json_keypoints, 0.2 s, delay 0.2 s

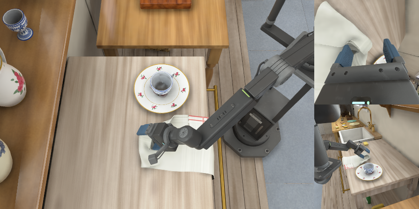R 684 -208 50, 37 -63 -68, 15 -69 71, 80. Camera 862 46 1039, -27 -30 -92, -72 70 -2
{"arm": {"points": [639.1, -132.9, 132.5, 676.8, -173.5, 14.9, 691.3, -242.3, 85.7]}}

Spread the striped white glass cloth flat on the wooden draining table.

{"arm": {"points": [637.5, -139.1, 131.3, 675.9, -180.6, 14.3, 690.0, -248.8, 85.7]}}
